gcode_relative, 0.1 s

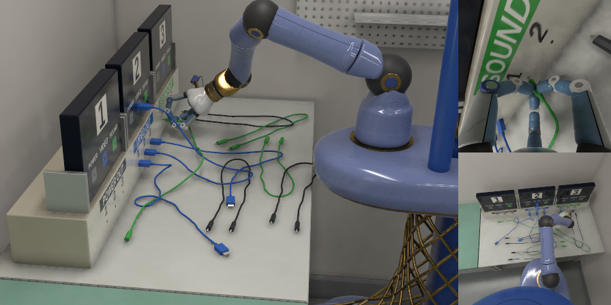R 654 -231 839, 81 2 -59, -59 -2 -81, 8, tips 0 -10 130, 12 6 131, -11 6 131. Base. Camera 262 1689 1645, 10 -90 -42, -99 -11 1

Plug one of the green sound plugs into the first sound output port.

G91 G1 X2.0 Y-0.1 Z0.8 A-0.1 B-0.6 C-0.1 S0.0
